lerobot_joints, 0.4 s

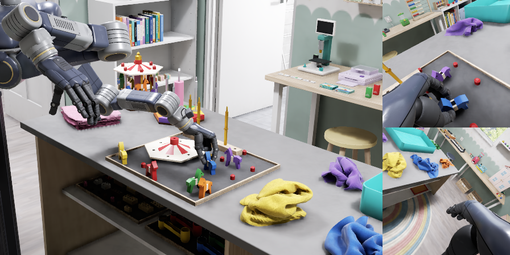R joints 4 106 62 108 -76 -112 -87, 296 -474 385, 1 0 -100, 94 -34 1, 96, tips 15 -12 123, 21 106 124, 4 106 125, -13 107 122, -28 104 102. L joints 8 39 -47 67 1 -65 75, 616 50 46, 17 -30 -94, -88 -48 0, 13, tips 15 -32 125, 24 -61 126, 6 -60 126, -10 -40 66, -22 -40 59. Torso joints 578. Base. Camera 599 -1691 816, -2 94 -35, 100 3 2
{"right_j1.pos": 4.2, "right_j2.pos": 106.0, "right_j3.pos": 62.3, "right_j4.pos": 108.4, "right_j5.pos": -76.4, "right_j6.pos": -112.0, "right_j7.pos": -86.7, "right_grip.pos": 100, "right_thumb_x.pos": 15.0, "right_thumb_y.pos": -12.0, "right_thumb_z.pos": 123.1, "right_index_x.pos": 21.1, "right_index_y.pos": 105.6, "right_index_z.pos": 124.2, "right_middle_x.pos": 3.9, "right_middle_y.pos": 106.3, "right_middle_z.pos": 125.3, "right_ring_x.pos": -12.5, "right_ring_y.pos": 106.7, "right_ring_z.pos": 121.6, "right_little_x.pos": -28.1, "right_little_y.pos": 104.4, "right_little_z.pos": 102.2, "left_j1.pos": 7.6, "left_j2.pos": 39.3, "left_j3.pos": -47.0, "left_j4.pos": 66.8, "left_j5.pos": 0.8, "left_j6.pos": -64.5, "left_j7.pos": 75.2, "left_grip.pos": 14, "left_thumb_x.pos": 15.0, "left_thumb_y.pos": -32.2, "left_thumb_z.pos": 125.0, "left_index_x.pos": 23.7, "left_index_y.pos": -61.0, "left_index_z.pos": 125.6, "left_middle_x.pos": 6.3, "left_middle_y.pos": -60.3, "left_middle_z.pos": 125.7, "left_ring_x.pos": -10.1, "left_ring_y.pos": -40.1, "left_ring_z.pos": 65.9, "left_little_x.pos": -21.7, "left_little_y.pos": -39.5, "left_little_z.pos": 59.3, "t1.pos": 577.5, "forward.pos": 0.0, "left.pos": 0.0, "turn_left.pos": 0.0}

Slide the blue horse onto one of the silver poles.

{"right_j1.pos": 4.2, "right_j2.pos": 106.0, "right_j3.pos": 62.3, "right_j4.pos": 108.4, "right_j5.pos": -76.4, "right_j6.pos": -112.0, "right_j7.pos": -86.7, "right_grip.pos": 100, "right_thumb_x.pos": 14.9, "right_thumb_y.pos": -12.0, "right_thumb_z.pos": 123.1, "right_index_x.pos": 21.1, "right_index_y.pos": 105.6, "right_index_z.pos": 124.3, "right_middle_x.pos": 3.9, "right_middle_y.pos": 106.3, "right_middle_z.pos": 125.3, "right_ring_x.pos": -12.6, "right_ring_y.pos": 106.7, "right_ring_z.pos": 121.6, "right_little_x.pos": -28.2, "right_little_y.pos": 104.3, "right_little_z.pos": 102.2, "left_j1.pos": 13.8, "left_j2.pos": 45.3, "left_j3.pos": -62.6, "left_j4.pos": 67.0, "left_j5.pos": 8.3, "left_j6.pos": -64.1, "left_j7.pos": 83.3, "left_grip.pos": 0, "left_thumb_x.pos": 17.0, "left_thumb_y.pos": -51.2, "left_thumb_z.pos": 118.0, "left_index_x.pos": 22.6, "left_index_y.pos": -51.9, "left_index_z.pos": 122.2, "left_middle_x.pos": 5.3, "left_middle_y.pos": -50.0, "left_middle_z.pos": 121.4, "left_ring_x.pos": -10.0, "left_ring_y.pos": -40.1, "left_ring_z.pos": 60.8, "left_little_x.pos": -20.6, "left_little_y.pos": -40.5, "left_little_z.pos": 56.0, "t1.pos": 577.2, "forward.pos": 0.0, "left.pos": 0.0, "turn_left.pos": 0.0}
